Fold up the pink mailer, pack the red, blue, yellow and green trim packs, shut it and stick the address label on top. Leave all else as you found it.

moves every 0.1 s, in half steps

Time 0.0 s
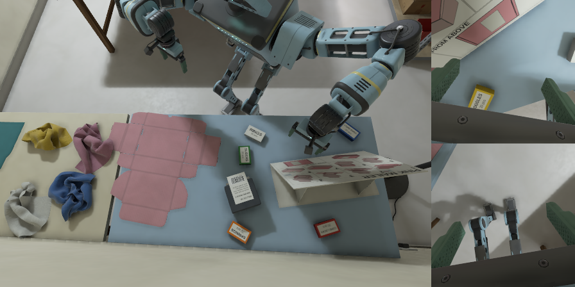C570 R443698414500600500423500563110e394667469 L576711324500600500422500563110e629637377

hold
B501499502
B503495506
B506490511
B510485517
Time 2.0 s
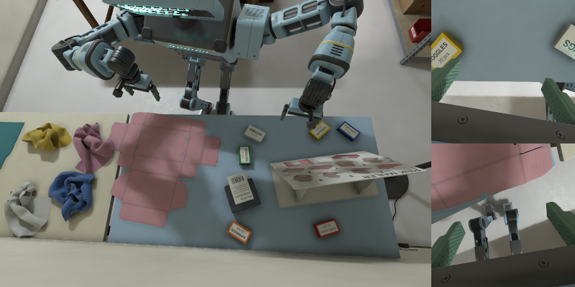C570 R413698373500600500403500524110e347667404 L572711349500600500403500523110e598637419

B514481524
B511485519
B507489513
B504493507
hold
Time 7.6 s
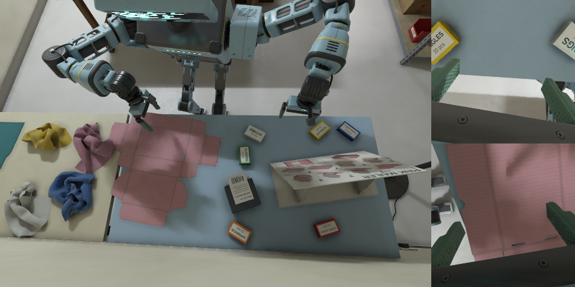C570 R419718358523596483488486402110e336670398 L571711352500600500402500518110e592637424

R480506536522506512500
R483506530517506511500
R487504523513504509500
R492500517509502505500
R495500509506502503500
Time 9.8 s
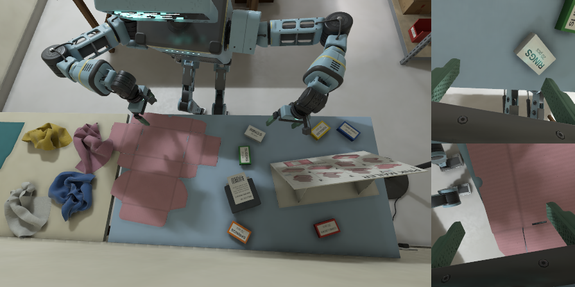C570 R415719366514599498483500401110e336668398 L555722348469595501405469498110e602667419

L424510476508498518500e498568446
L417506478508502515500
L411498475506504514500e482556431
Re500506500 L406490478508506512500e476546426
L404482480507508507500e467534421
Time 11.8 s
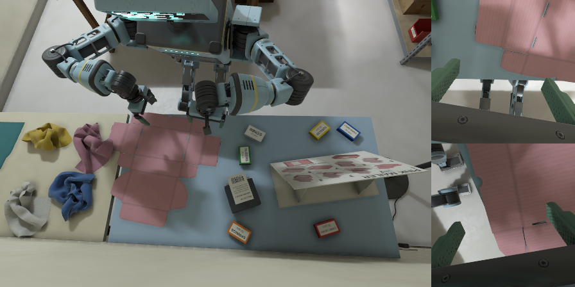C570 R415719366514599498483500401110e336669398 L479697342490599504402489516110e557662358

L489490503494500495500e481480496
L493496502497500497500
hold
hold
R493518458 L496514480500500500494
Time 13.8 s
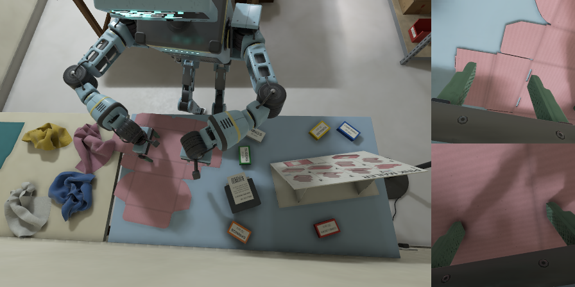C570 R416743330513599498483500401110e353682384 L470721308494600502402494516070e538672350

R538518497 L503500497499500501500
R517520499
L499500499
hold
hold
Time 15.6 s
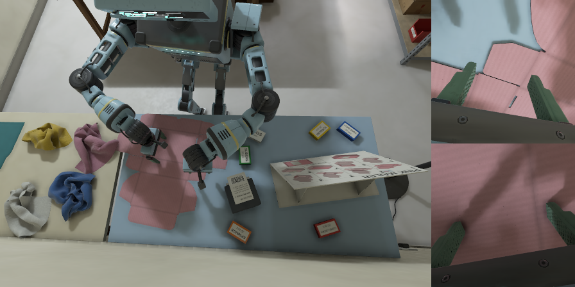C570 R422743329512599498483500401110e358683381 L470735301494600500400494498070e534679349

L500546489
L501542493e496514499
L500536497
L496526499
L486514501
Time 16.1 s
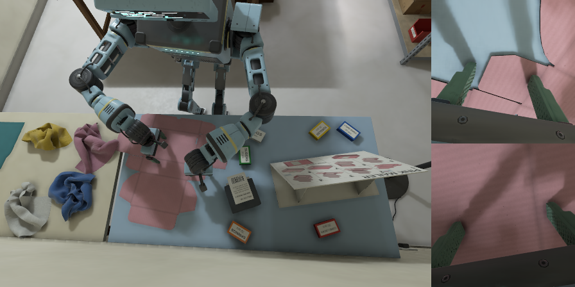C570 R423743329513599498483500401110e358683381 L470743300494600500400494496071e533683349

L479508502
L479508502
hold
hold
L489504500
L486502501503500506500
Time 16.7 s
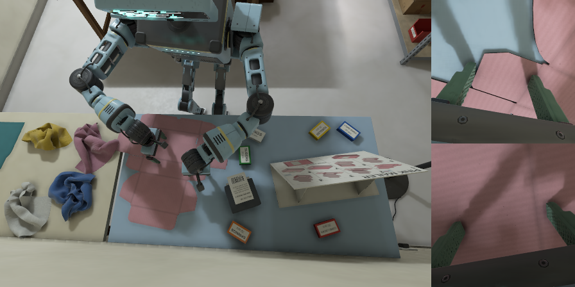C570 R423743329513599498483500401110e358683380 L468744300495600499400495496071e530683348

L486500501512500505500
L487496499523500505500
L486492498531500504500
R504522501500498497500 L486492501537500504500
L485492505534512504500
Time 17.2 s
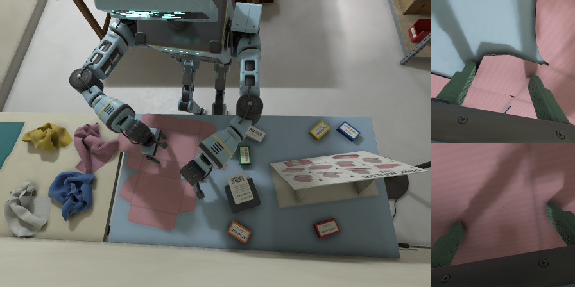C570 R423743329513599498483500401110e358683381 L467742300494598521400495495071e518684348

L485492511527528503500
L486490515517538502500
L488490516506542503500
L486484512493528505500
L480474506482510508500
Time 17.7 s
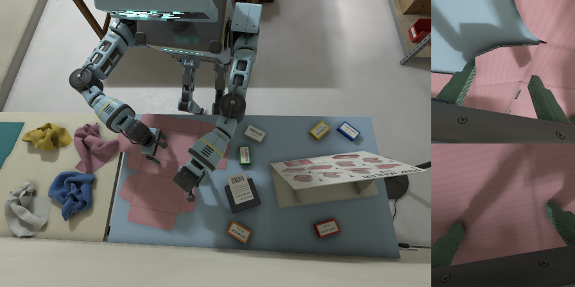C570 R423743329513599498483500401110e358683381 L466739302503595532403495523071e507684349

L470466505474496511500e575470490
L461466504469490513497
L449470508471488520500
L440476509477488531485
L441492511490492537500
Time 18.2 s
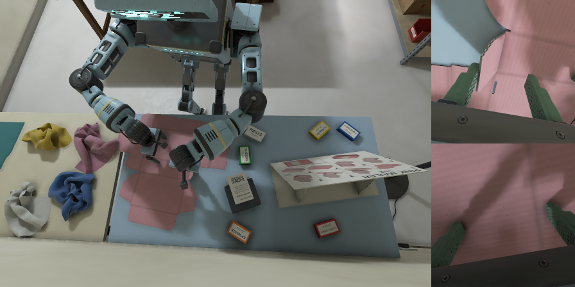C570 R423743329513599498483500401110e358683381 L456730304488599505402487518055e524678348

L451504506500496535485
L458518504504500534500
L462530506506500532500
L470540505505500524500e509536502
L479546502e497526503
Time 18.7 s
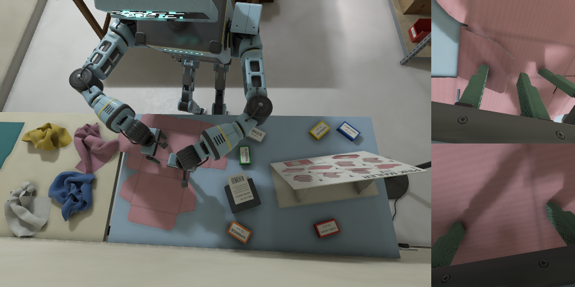C570 R423743329513599498483500401110e358683381 L445735306460591507410459516040e529687348

L487538499e493518502
L497522497500500500505
L510488495500500497500
L528456493498500490512
L548446490496500480500
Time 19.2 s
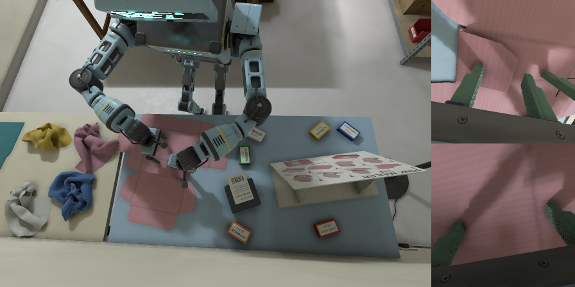C570 R423743329513599498483500401110e358683381 L446735306462592507409461516055e529686348

L565462489495500470507
L560484517495500470500e527462503
L546498559498500476504e543472507
L541508582499496480500e551484509
L544514585498492485500e557492512
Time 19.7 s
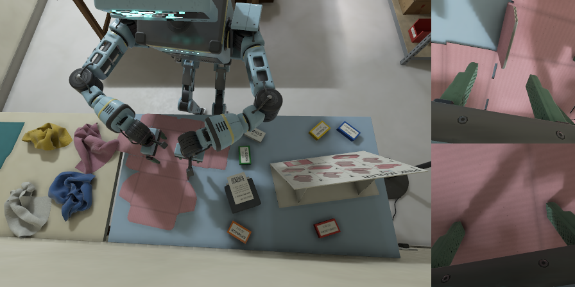C570 R423743329513599498483500401110e358683381 L460730316484599502403484516066e538678349

L550518582500488489500e561498516
L554522577501482493504e562502519
L553524576501480493500e556504519
L551524577501480493500e552506521
L543528580501486496500e549508521
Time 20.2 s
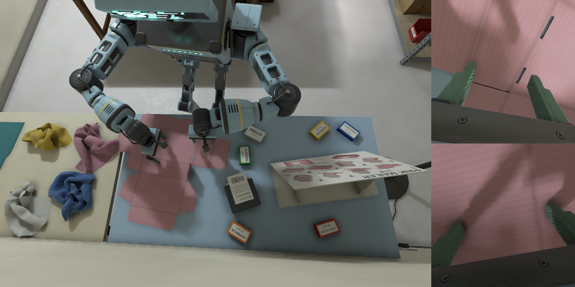C570 R423743329513599498483500401110e358683381 L474735338492600499400492500070e554678355

L530538579503492497500e535514516
L518540554
L504532520
L490522502
L477510501
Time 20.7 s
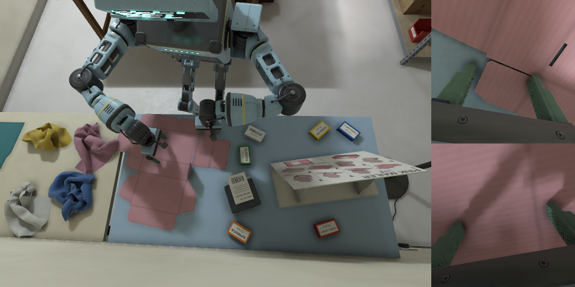C570 R423743329513599498483500401110e358683381 L478743350494600500400494496071e558682356

L477506501
L484506499500500503500
hold
hold
L490504499
L489502498503500506500
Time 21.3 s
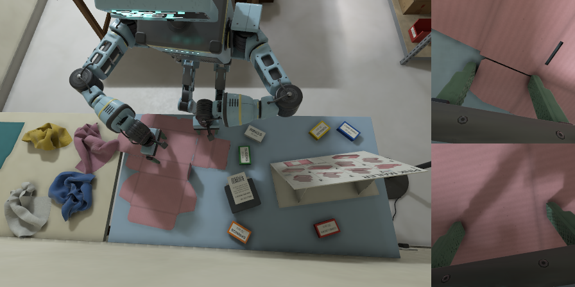C570 R423743329513599498483500401110e358683381 L477744350496600500400496497071e555682355

L489498498513500507500
L489494498523500508500
L490492496531498507500
L490490496537502504500
L487490499533516503500
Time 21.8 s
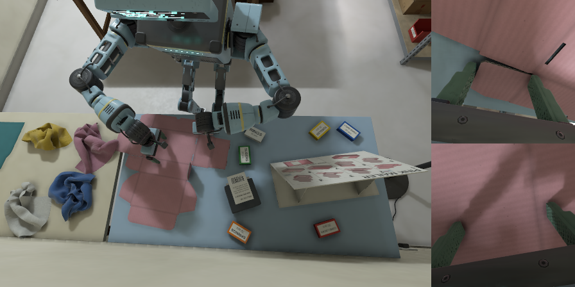C570 R423743329513599498483500401110e358683381 L476742351495596526400495497071e554684355

L486490503524530503500
L488490508513538504500e470496488
L488486508503540503500
L482478505489524506500
L474470498478506509500
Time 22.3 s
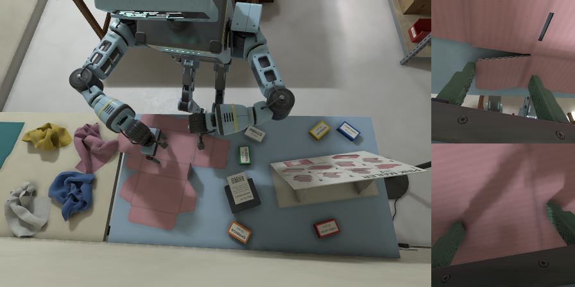C570 R423743329513599498484500401110e358683381 L475737353503596529403495523071e548683352

L465466497469496513500
L455468499467490515497
L442474504471488525507
L439480507479490535490
L446492505490494537486
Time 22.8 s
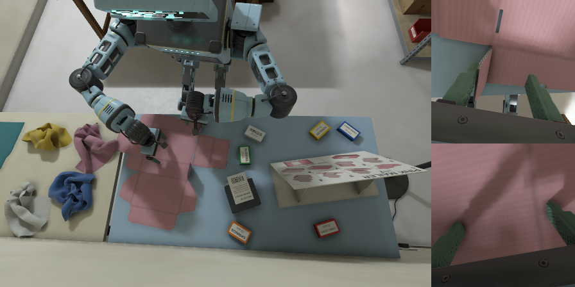C570 R423743329513599498484500401110e358683381 L462730354481598504403481517056e549678352

L455506505501498534477e519522506
L461520504506500532500
L465532503505500530500
L472540504504500520500
L479544502
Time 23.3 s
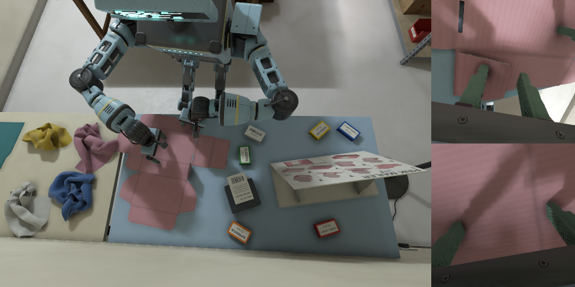C570 R423743329513599498484500401110e358683381 L452737356459591507411458516040e552687354

L487534502
L499512499500500500505
L514476497500500494500
L535448494499500486511
L553446489496500478500
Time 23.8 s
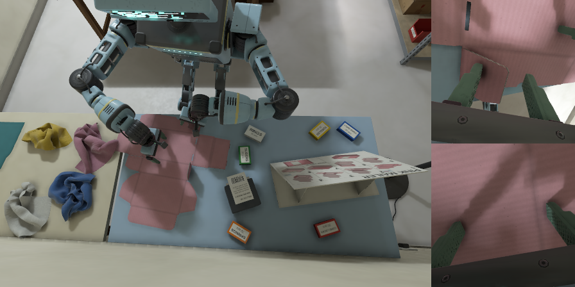C570 R423743329513599498484500401110e358683381 L456732356465593506408464516055e552685354

L565466486496500469505e504448501
L553474487494500468500
L531468487495500470520
L499454486496500472500
L477446484498500473500
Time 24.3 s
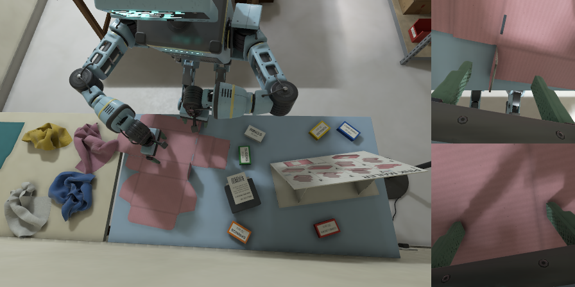C570 R423743329513599498484500401110e358683381 L464721352492600501402491517080e548673352

L480464489497500483500
hold
L500500497
L500502497
hold
hold
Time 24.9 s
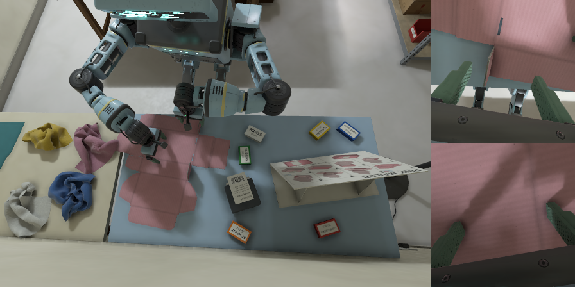C570 R423743329513599498484500401110e358683381 L462718352496600500402497517080e541669351

hold
L500504497
hold
hold
hold
R503508503 L488502486499524501500
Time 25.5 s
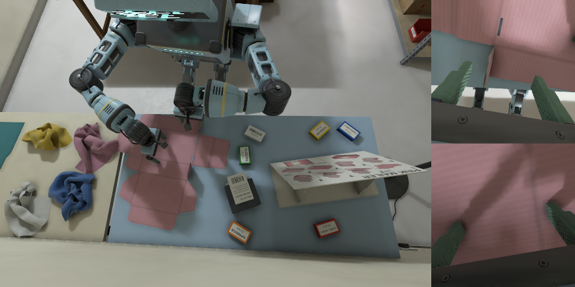C570 R423743329513599498484500401110e358683381 L462719351496600500402496520080e541669351

R497492500501500501491 L475504477497550503500
R473466494502504513500 L471504476497558503500e476506494
R447442487504510522486 L469504477494558503500e480502495
R446456488506532517500 L469506477493558505500e477506495
R454482490505556507495 L469510477496558504500e477508495
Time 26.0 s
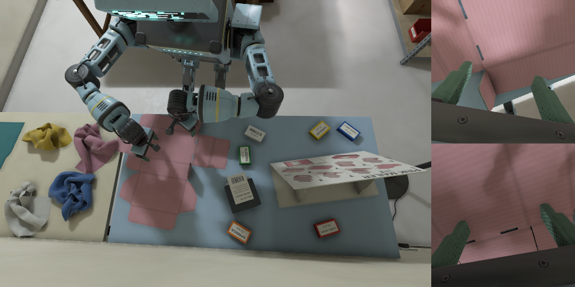C570 R413734326501600500466501406090e358677380 L454720345493600499427495568080e535671349

R460498493503570500500e482490511 L468514476496556504500
R463502496501574499496 L469518477496556504500
R464502494500576497500 L469524477496558504500
R463504496503576497495 L471532479494558503500
R462502494503574497500 L469532477493558505500
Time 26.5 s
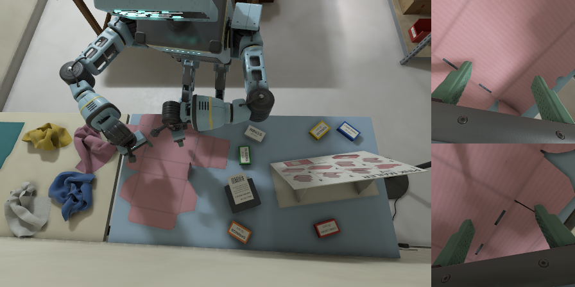C570 R403734325504600501413503451081e352676384 L445726338489599500473497596080e528675348

R462504494503574497495e477496516 L469534477495558506500
R463504493500574497500 L474534478496556504500
R463502493500576497495 L477540481494550503500
R463504493503576497500 L484552488496534502500
R463510487503570497500 L493562496499516501500
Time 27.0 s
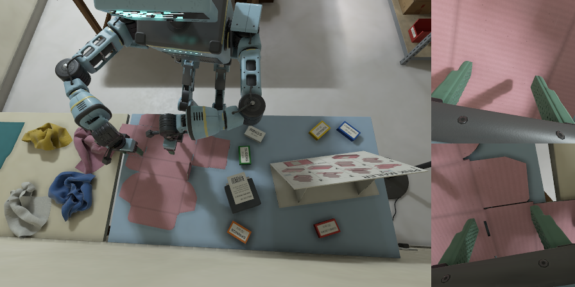C570 R392736323506600499402506520071e347677388 L439738333487599502516500599080e522683348

R470526467501548499500e507510495 L499550499e497522500
R480542451500524500500e527516479 L500532500e500510500
R490540464 L500520500
R499530486500502500503 L500522500
R513516495
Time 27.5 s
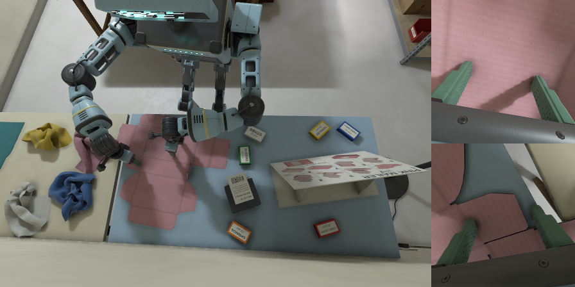C570 R389743315506600498407506537074e350681385 L439743333486599502517500599080e522686348

R521508495499500499496
R522508493 L500522500500500500500
R515508495500498497500
hold
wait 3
R511506497
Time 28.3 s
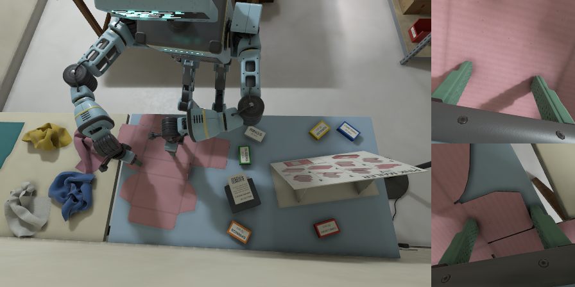C570 R390743315504600498407505537071e352681384 L439743333486599502517500599080e522686348

R514504497500498494500
R514500497508498491500
R513496495521500486500
R513492495529500483500
R514490497535496483500
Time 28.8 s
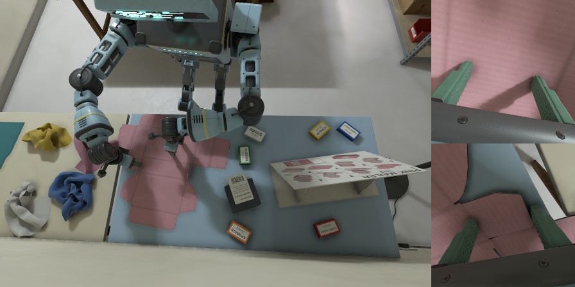C570 R391742315512598515408505538071e359682380 L439743333487599502516500599080e522686348

R517490502532484486500
R519492506524470489500
R519492509512460492500
R517488508503458494500
R519480504490474499500
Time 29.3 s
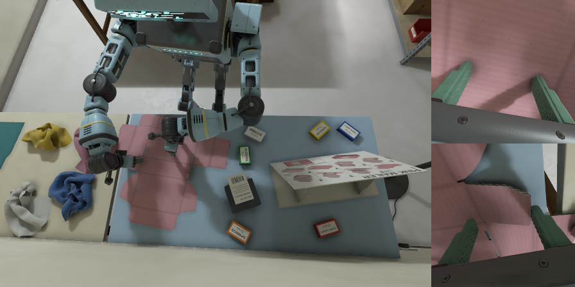C570 R392739317508594532401505511071e373683374 L439743333486599502516500599080e522686348

R522470496477494501500e443466521
R531466493469506498500
R541468491465510497497
R553474492466512487507
R560480491471510476490
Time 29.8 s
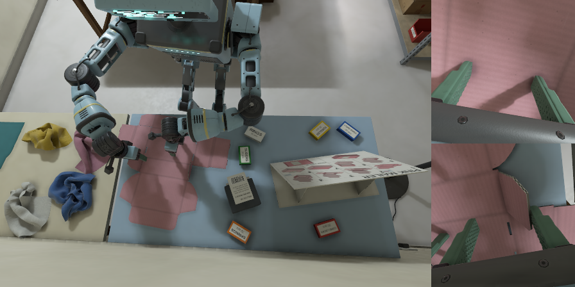C570 R402730315513599502402513516067e358676380 L439743333486599502516500599080e522686348

R555494488480506468486
R548506487490502466480
R539522490494500468500
R535534492495500470500
R528544493496500480500
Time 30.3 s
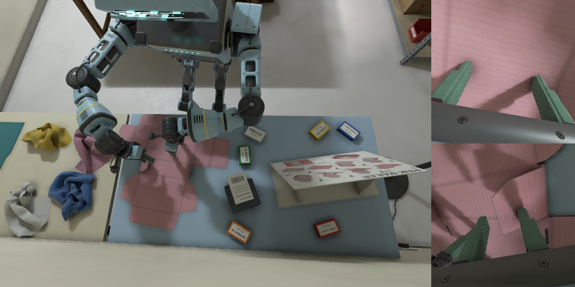C570 R414735313540592493410540516040e353684383 L439743333486599502516500599080e522686348

R521546495e506524500
R513532495e507510498
R500510497500500500505e501500499
R486478501502500504500e496480499
R465450503503500514511
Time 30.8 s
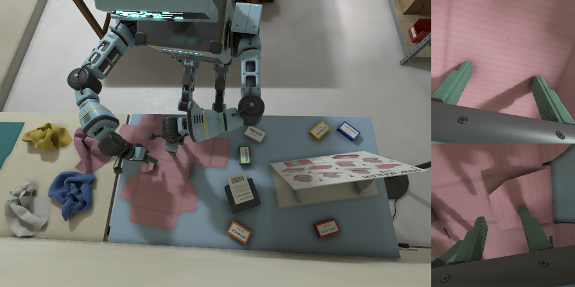C570 R414736313539592493409539516052e354685383 L439743333486599502516500599080e522686348

R445444506504500522500
R437466518505500530507
R454490550507500528500
R478504580504500522504
R487514591503504517500e453484536
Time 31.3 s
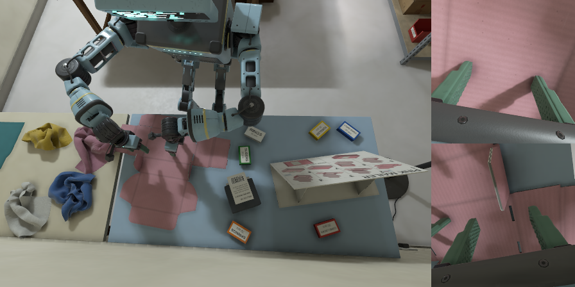C570 R403730326516599496403517517066e347677387 L439743333486599502516500599080e522686348

R488518590505510513500
R484522588505514510500
R478524589505518507503
R475524589503520506500
R478526586503518506500e461498545
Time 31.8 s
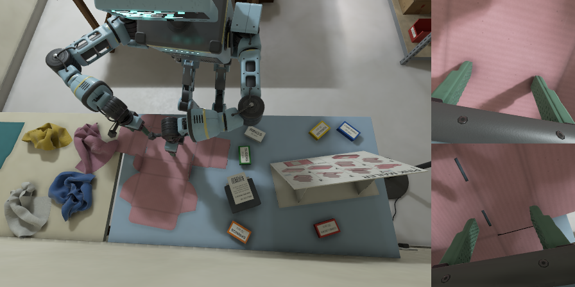C570 R398736351508600497406508532069e334676399 L439743333486599502516500599080e522686348

R491534584503512503500
R502538575501506501500
R503538547
R502530513
R513516495
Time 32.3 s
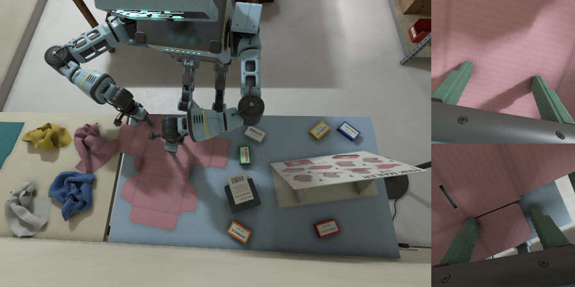C570 R397743364506600497407506537070e329679406 L439743333486599502516500599080e522686348

R522510491
R522508491500500497500
hold
hold
R510504495
R507502495501500493500
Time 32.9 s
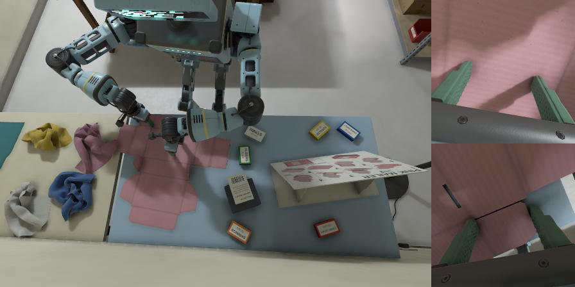C570 R399744364504600498407504537071e331679403 L439743333487599502516500599080e522686348

R507498495510500490500
R508494494519500485500
R508490494529500483500
R507488493533498482500
R510490495529486486500
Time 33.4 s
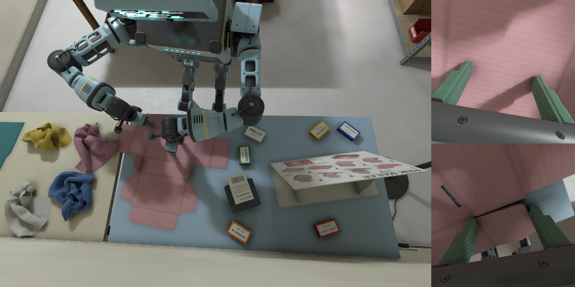C570 R399742364514597520407505537070e332680401 L439743333486599502516500599080e522686348

R513490501522470491500e522498474
R512490505512460492500
R512488505501460496500
R517480499487476499500
R524470492477494501500
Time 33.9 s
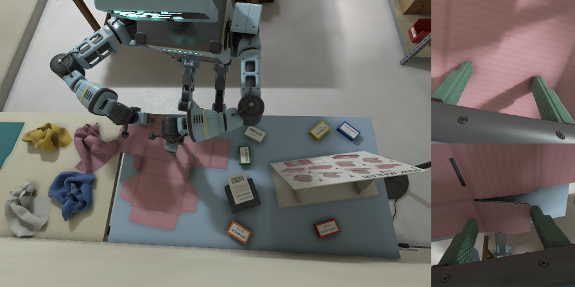C570 R401738366508595530401505510071e336679397 L439743333487599502516500599080e522686348

R533466487469506501500
R542466484465510497497
R554472482464510486507
R560482485468510473490e486500515
R555492488479506470486e488508513
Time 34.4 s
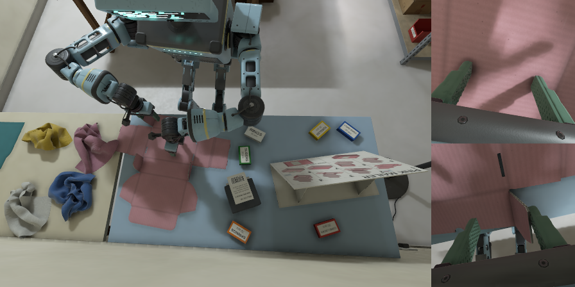C570 R413730363516599500403516516059e335675399 L439743333486599502516500599080e522686348

R546504488489502468481
R541520491494500468500
R534534493496500469500
R527542492496500480500
R520544494
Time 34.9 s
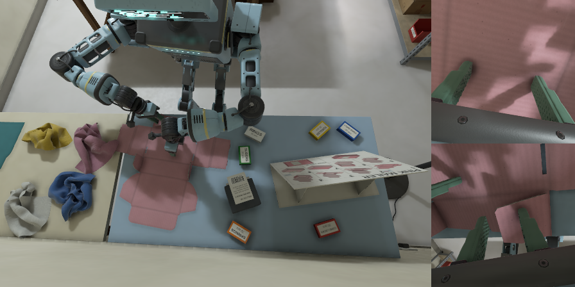C570 R423736361541591493410541515040e332684401 L439743333486599502516500599080e522686348

R511532497
R500512497500500500505
R483476501502500504500
R462448506503500514500
R441452519503500532500e497440503
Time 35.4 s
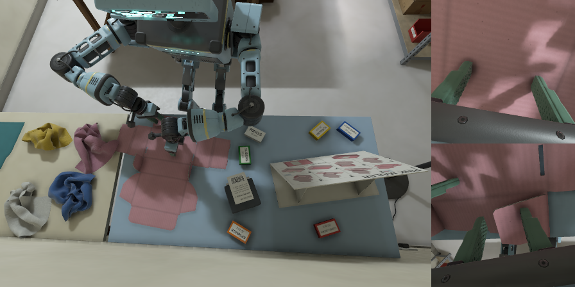C570 R421733362537593493409537515045e332682402 L439743333486599502516500599080e522686348

R432480532503502549489
R446502532498502552500
R467512527493502546500
R486510515494502527500
hold
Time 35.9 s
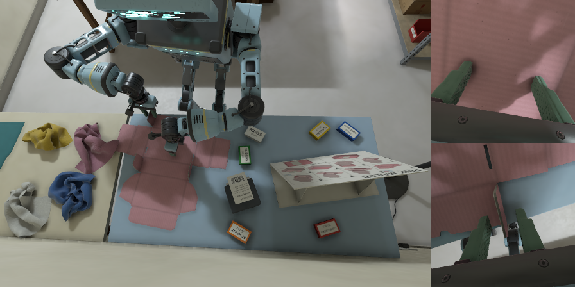C570 R409732369499599490401501517034e336672397 L439743333486599502516500599080e522686348

R499502499500500503500
hold
R499500499500500500482
R500502497
R503504497500498500471
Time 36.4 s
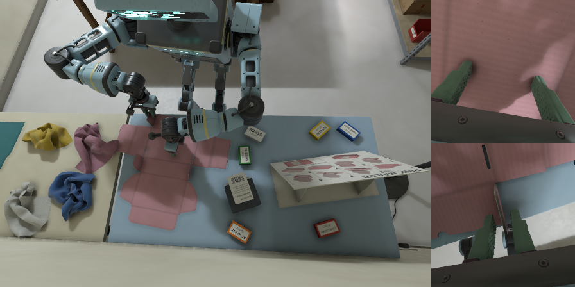C570 R409732369498599490401500517016e337672397 L439743333486599502516500599080e522686348

hold
hold
hold
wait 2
R497502497503500500500
R497498492510500498500
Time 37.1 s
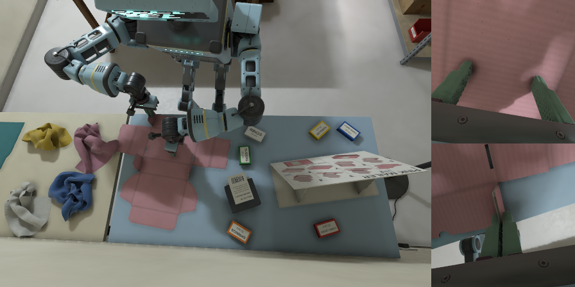C570 R410732369499599490401500516002e337672397 L439743333486599502516500599080e522686348

R494492483521500498500
R493488472531500496500
R492486465534500496500
R493488458534502496500
R494490454532502494500
